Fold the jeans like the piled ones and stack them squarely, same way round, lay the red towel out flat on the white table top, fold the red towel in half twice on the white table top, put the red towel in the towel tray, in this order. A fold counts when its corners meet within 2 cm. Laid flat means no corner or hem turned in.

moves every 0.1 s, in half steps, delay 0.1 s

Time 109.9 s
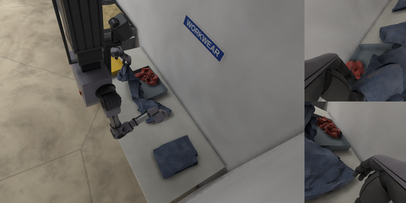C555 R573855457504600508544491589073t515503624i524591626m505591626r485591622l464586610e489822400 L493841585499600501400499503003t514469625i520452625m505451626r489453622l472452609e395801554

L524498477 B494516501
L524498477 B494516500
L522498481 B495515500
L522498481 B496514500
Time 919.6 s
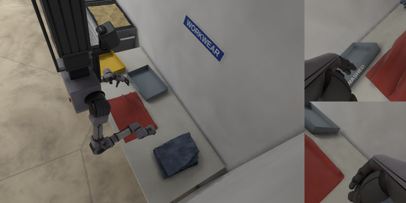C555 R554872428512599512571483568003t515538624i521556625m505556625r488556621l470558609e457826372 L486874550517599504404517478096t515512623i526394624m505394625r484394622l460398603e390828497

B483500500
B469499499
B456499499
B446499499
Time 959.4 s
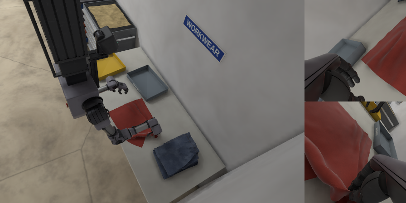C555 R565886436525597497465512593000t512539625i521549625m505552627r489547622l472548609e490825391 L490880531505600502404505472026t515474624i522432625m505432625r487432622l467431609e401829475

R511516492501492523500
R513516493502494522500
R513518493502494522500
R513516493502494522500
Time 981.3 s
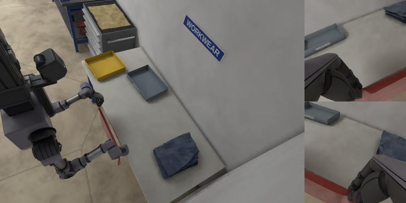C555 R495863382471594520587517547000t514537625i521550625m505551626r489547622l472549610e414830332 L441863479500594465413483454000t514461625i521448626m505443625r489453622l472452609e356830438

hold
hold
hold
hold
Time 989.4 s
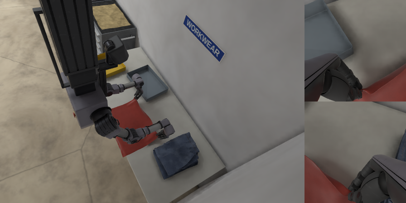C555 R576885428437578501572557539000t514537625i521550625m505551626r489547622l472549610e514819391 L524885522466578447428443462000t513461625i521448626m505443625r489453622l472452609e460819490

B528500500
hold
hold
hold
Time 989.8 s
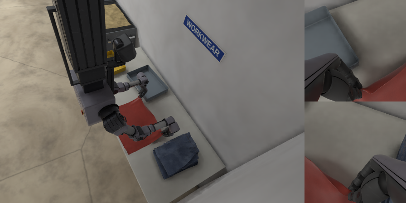C555 R587884434437578502572557540000t514537625i521550625m505551626r489547622l472549610e523819396 L535884528467578447427443461000t513461625i521448626m505443625r489453622l472452609e469819495

hold
hold
hold
hold
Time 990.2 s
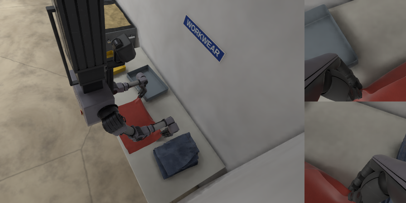C555 R585884433437578501572557539000t514537625i521550625m505551626r489547622l472549610e522819396 L533884527466578447428443461000t513461625i521448626m505443625r489453622l472452609e468819495

hold
hold
R503508502501500498500 L502506501502500497500
R505518503 L502510501504500493500
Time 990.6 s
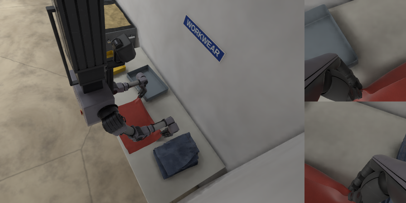C555 R585885433437578501572557539000t514537625i521550625m505551626r489547622l472549610e522819396 L533884527466578447428443462000t513461625i521448626m505443625r489453622l472452609e468819495

R507520504502500497500 L500512500505500491500
R507520504 L502512501506500490500
R507520504502500497500 L502514501506500490500
R507520504502500497500 L502514501505500491500
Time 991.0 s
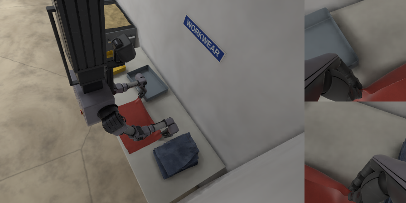C555 R586888434439579502573556540000t514537625i521550625m505551626r489547622l472549610e524818396 L534887527471582450424449460000t514461625i521448626m505443625r489453622l472452609e466820494

R507520504500502496500 L501512503503500490500
R507520504500502496500 L501512503503500490500
R503512502 L499508502
R503504499501500498500
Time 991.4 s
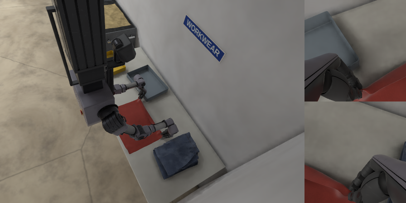C555 R588893435441580503574554540000t514537625i521550625m505551626r489547622l472549610e525817398 L534890528477585452421455459000t514461625i521448626m505443625r489453622l472452609e463822493

hold
L500500500
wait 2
R498500499
hold
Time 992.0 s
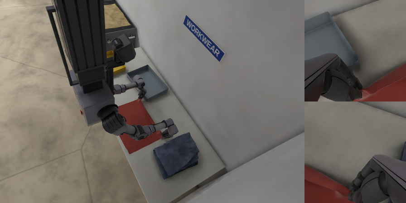C555 R588893435441581504575553540000t514537625i521550625m505551626r489547622l472549610e525817397 L534890528477585453421456458000t514461625i521448626m505443625r489453622l472452609e463822493

hold
hold
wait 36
R502502501 L500502500503500499500
R503506502499498497500 L500504500505500496500
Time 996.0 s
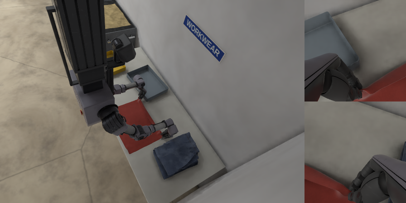C555 R588893435441581504575553540000t514537625i521550625m505551626r489547622l472549610e525817397 L534890528477585453421456458000t514461625i521448626m505443625r489453622l472452609e463822492

R505508503498498495500 L500508500506500494500
R505508503498498495500 L500510500506500494500t503480493i499513495m500503499
R498498499500500500500 L500498500500500500500t504478491i499514494
Lt504476491i499515494m500503498
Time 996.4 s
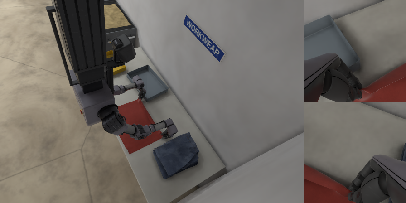C555 R589895435443582502576551541000t514537625i521550625m505551626r489547622l472549610e526816398 L534891528481588457419461456000t514461625i521448626m505444625r489453622l472452609e461823491

hold
hold
hold
L500500500
R500500500501500498500t504525490m500492496 L500500500501500498500t504478491i499515494
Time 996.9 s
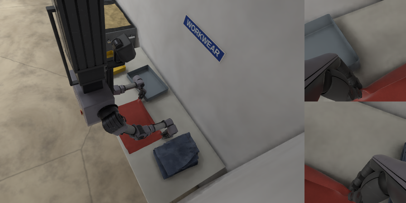C555 R588894435443582503575552541000t514537625i521550625m505551626r489547622l472549610e525817398 L534890528480587455420459457000t514461625i521448626m505443625r489453622l472452609e461823491

Rt503518493i499493497m500497497r500504500l499504500 Lt503485494i499509497m500501499r500496500l499496501
Rt502503498i501507501m500506499r499510500l498508500 L498500499501500498500t502499498i500496500m500496500r499490500l498490501
Rt501493499i501513500m500511499r499515501l497514501 Lt501509499i501488499m500493500r499485501l496482501
Rt501491500i501516501m500512500r499510500l497514500 Lt501510500i501488500m500492501r499490500l497488500
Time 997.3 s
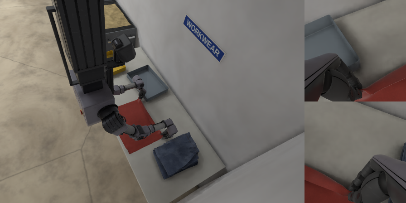C555 R588894435443582503576551541001t514537624i521551626m505555625r489554622l470554610e525817397 L534890528481588456419460457002t514462624i521447626m505442624r489446622l470445610e461823491

Rt500490500i501513498r499509500l498508500 Lt501510500i501491498m500493501r499491500
Rt500496500i501506499l499504499 Lt500504500i501495499m500494501l500498499
Ri500501500 Lr500497500
Rr500501500 Lm500496501
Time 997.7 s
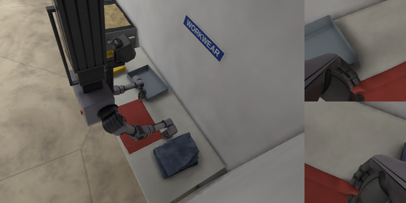C555 R588894435443582503576551541022t515528624i522566625m505565626r488565622l468565609e525817397 L534890528481588456419461456020t515471624i522436625m505435625r488435622l468435609e460823491

Ri500499500m500499500
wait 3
Lm500498500
hold
hold
R503488502 L499492502
R508478502 L498480503
R511472501 L496472507m500501500
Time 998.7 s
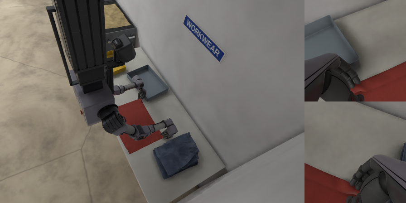C555 R589893435443582503576551541021t515529624i522565625m505564625r488565622l468566609e525817397 L534889528481588456419461456022t515471624i522435625m505433626r488435622l468434609e460823491

R511474501 L496472507m500502500
R511474501 L496474507m500502500
R509472500501498498500 L496474507
R498468492505498491500 L487474507504500493500
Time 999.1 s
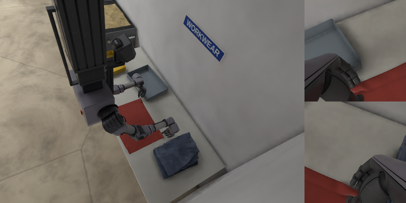C555 R591888435443582503576551541021t515529624i522565625m505564625r488565622l468566609e525817397 L533884529481588456419461457021t515471624i522435625m505434626r488435622l468434609e459824491

R482464483512500484500 L474472506506500485500
R471464474514502478500 L462474502506500481500
R471462474517500478500 L462474502507500479500
R473458475518500476500 L466472504509500480500
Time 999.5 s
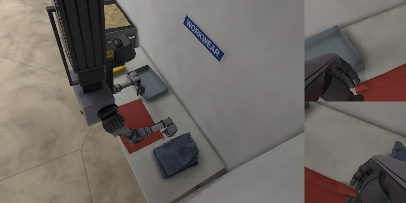C555 R589881433452588508581540544021t515529624i522565625m505564625r488565622l468566609e516823391 L529878531489591459416469455021t515471624i522435625m505435626r488435622l468434609e450826490

R471460474519500474500 L464474503509500480500
R471462474518500476500 L464474503507500479500
R473462475518500476500 L466476504507500479500
R474460474518500476500 L468474505507500479500
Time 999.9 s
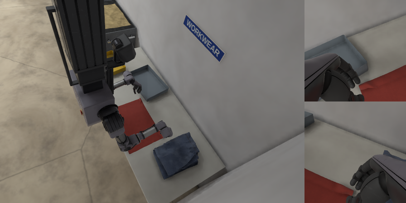C555 R583872428469593519586519547021t515529624i522565625m505564625r488565622l468566609e502828378 L522873532503594465413485454021t515471624i522435625m505435626r488435622l468434609e435829489

R473462475517500478500 L467476502507500479500
R481476485512500486500 L477484501
hold
hold
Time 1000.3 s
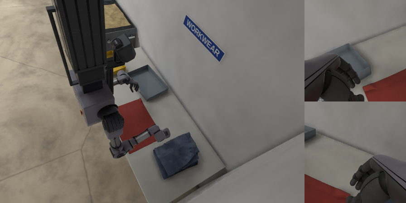C555 R579865424483594529587500548021t515529624i522565625m505564625r488565622l468566609e491829367 L516868532515594470411499454021t515471624i522435625m505435626r488435622l468434609e421828490

hold
R468516484496500500500t500501500i500499500m500498500r500498500l500499500 L474514476503500502500t500499500m500502500r500502500l500501500
R436532471492500498500t500504500i500496500m500496500r500496500l501496500 L448528454507500504500t500496500i500504500m500505500r500504500l501504500
R416542462490500497500t500505499i500497499m500498499 L430536440508500507500t500496500m500504500
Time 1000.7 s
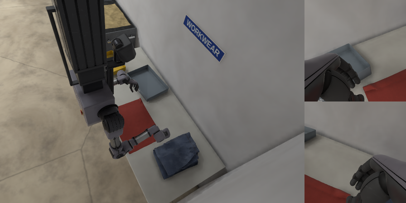C555 R578866423484594529587500548021t515529624i522565625m505564626r488565622l468566609e489829366 L515868531515594471411499454021t515471624i522435625m505435626r488435622l468434609e419828488

R419540464490500497500t500500501i500499500m500499500r500499500l500499500 L435534445507500508500
R426536468490500497500t500501500i500499500m500499500r500499500l500499500 L440532448507500508500t501495499m500502499
R425538467489500499500t501505499i500497500m500498500 L438534447508500507500t500500501m500501500
R421538465489500499500t500501500i500499500m500499500 L436534446508500507500t500498500i500501500m500501500
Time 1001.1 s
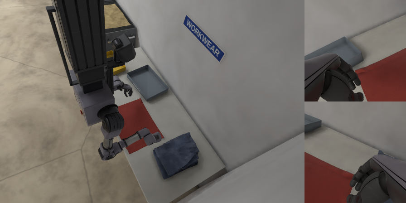C555 R561874415486596522588501548016t515531624i522562625m505562625r488562622l469563609e471828363 L501876520510597476412497453012t515467624i522439625m505439625r488439622l469438609e408827474

R422540463489498499500t500503500i500499500m500499500 L438534447508500507500t500501500m500499500
R426538465490498497500t500498500i500501500m500501500 L440532448507502508500t500501500
R426538465490500497500t500499500 L440534448507502508500
R430538470490500497500 L446534453508500507500
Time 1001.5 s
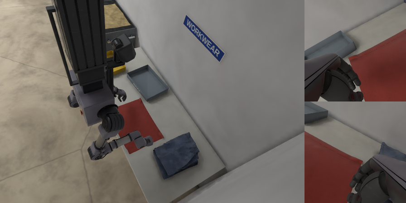C555 R545882408488598515587504549011t515534624i522560625m505560625r488561622l469562609e454823361 L488883509505598481412496453011t515466624i522440625m505440625r488439622l469438609e400823459

R442538477492500498500 L456534459504500505500
R462536486 L473534471503500504500
R473536492 L481536480
R478536494 L486538483500500500500
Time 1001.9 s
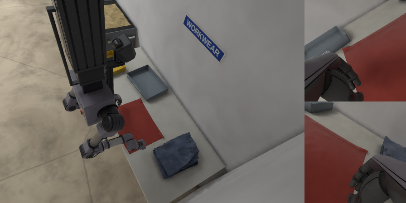C555 R532890402489599510587505548013t515533624i522561625m505561625r488561622l469562609e443818362 L478890501501599485412494453012t515467624i522440625m505439625r488439622l469438609e396819448

R480536495 L486536483
R480534495 L486534485
R481534494 L488532484
R489522496 L492520489
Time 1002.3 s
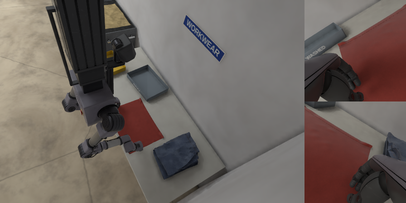C555 R528898401489599510587505548013t515533624i522561625m505561625r488561622l469562609e441817361 L475898497501599485412494453012t515467624i522440625m505439625r488439622l469438609e395818447

R496508500 L496508495
hold
hold
hold
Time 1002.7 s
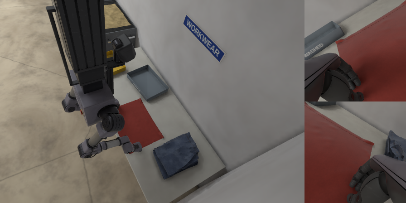C555 R526900401489599510587505548013t515533624i522561625m505561625r488561622l469562609e441817361 L474900496501599485412494453012t515467624i522440625m505439625r488439622l469438609e395818446

R501500498 L503500499
R501502498 L504502497
hold
R500504500 L501504498
R500504500 L498504499
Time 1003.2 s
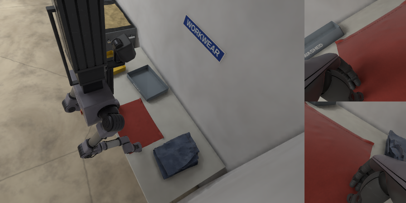C555 R526901401489599510587505548013t515533624i522561625m505561625r488561622l469562609e441817361 L474901496501599485412494453012t515467624i522440625m505439625r488439622l469438609e396818446

R500504500 L498504499
hold
L500502500
hold
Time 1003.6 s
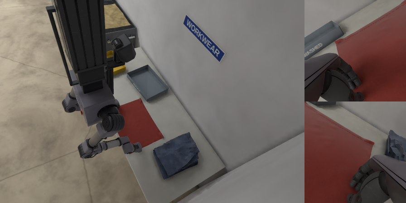C555 R526901401489599510587505548013t515533624i522561625m505561625r488561622l469562609e441817361 L474901495501599485412494453012t515467624i522440625m505439625r488439622l469438609e396818446

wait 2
R495502497 L495502497
R490504494 L488504493
R486506492 L484504491
R486506492 L484504491
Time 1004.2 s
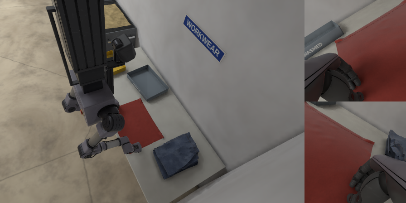C555 R525902400489599510587505548013t515533624i522561625m505561625r488561622l469562609e440817361 L473902495501599485412494453012t515467624i522440625m505439625r488439622l469438609e395817445

R484506491 L484504491
R483504490m500500501 L483504490m500500501
R483504490501500503500 L483504490
R484504491 L483504490
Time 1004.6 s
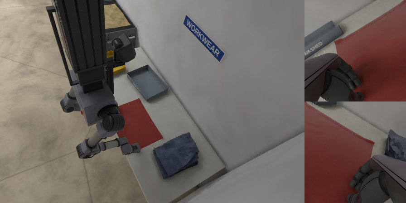C555 R522902399490599510587504548012t515533624i522561625m505560624r488561622l469562609e438815359 L470902493501599486412495453012t515467624i522440625m505440625r488439622l469438609e392815444

R484504491 L483504490m500499501
R483504490499502502500 L483504490500500500500
Rm500502502 L488504493m500498502
hold
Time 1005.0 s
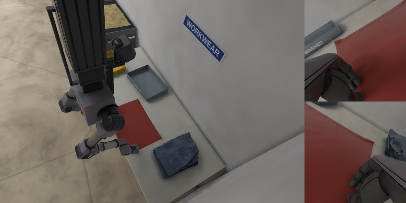C555 R520902397489599510588505548012t515533624i522561625m505559624r488561622l469562609e437814359 L467902492502599486412495453012t515467625i522440625m505441625r488439622l469438609e391814443

R497504498 L497504498
Rm500503502
R497502498t500501500m500500501r500498500l500499500 L497500498t500498500m500500501r500502500l500501500
R497488498t500499500i500501500m500501500r500497500l501497500 L497486498m500500501r500504500l501504500
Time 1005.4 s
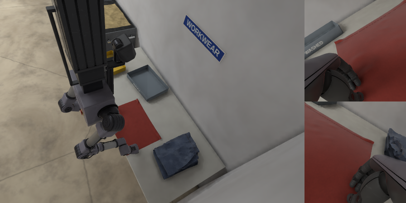C555 R520902397489599510588505547012t515533624i522561625m505559625r488561622l469562609e436814359 L467902492502599486412495453012t515467625i522440625m505441625r488439622l469438609e390814443

R498472499t500505499i500498500m500499500r500495500l501495500 L500472500t501491497i500503499m500503499r501506500l501506500
R509464505501498498500t500501500i500500501r500499500l500499500 L509464505t500499500i500502500m500502499r500501500l500501500
R521468512502496497500i500499500m500501500 L521466512502502497500t500496499i500501500m500503499r500502500l500501500
R541476525503494490500t501506498i500497499m500498499r500498500l500498500 L542476524507504492500t501491497i500503499m500503499r500502500l500502500
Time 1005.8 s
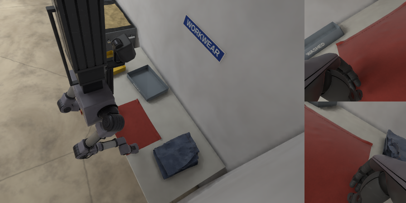C555 R521896397489599510587504548009t515535624i522560626m505559625r488557622l470559609e435813358 L468896492502599486412495453005t515462624i521442625m505442625r488443622l470442609e390813441

R560484536504492484500t500499501i500498500m500499500r500501500l500501500 L559486533510506487500t500502500i500500501m500499500r500498500l500499500
R568490543505492482500t500502500i500499500m500499500l500501500 L570490539512508486500t499505502i500500501
R570490544505492482500t500508497i500495498m500498499 L570490542512508486500
R569490541505492482500t500499500i500499500m500500501 L570492539512508486500r500499500
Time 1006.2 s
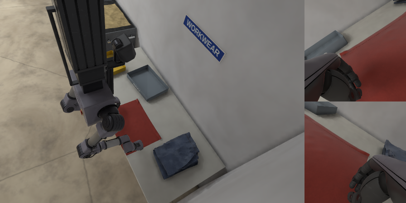C555 R531893404498599513585495552007t515536624i521558625m505558625r488558622l469559609e440817361 L478893498509599492410504457004t515462623i521442625m505443625r488442622l470442609e395817445

R569490541505492482500i500501501 L570492539512508486500
R567490540505492482500 L570490539512508486500
R567492540505492482500 L570488539512508486500
R567492540505492482500 L567490540512508486500
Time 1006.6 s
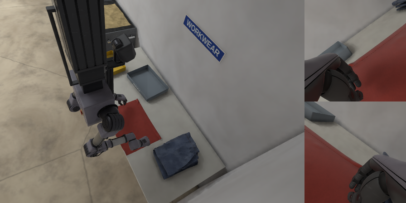C555 R546891412510598516580483557007t515536624i521558625m505558626r488559622l469560609e450823366 L494891507518598500408517463007t515465625i521442625m505442625r488441622l469441609e403823451

R567492540505492482500 L569490541513508485500
R568490543506492481500 L569490541513508485500
R564492541505494482500 L566490537512506486500
R542496524504496489500 L542494524507504492500
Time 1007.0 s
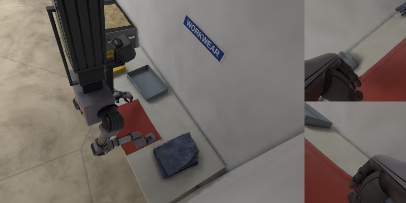C555 R561889421521596521574471561008t515535624i521558625m505558626r488559622l469560609e461827370 L509889515528596507409529471007t515465625i521442625m505442625r488441622l469441609e412827459

R516498509
hold
hold
hold
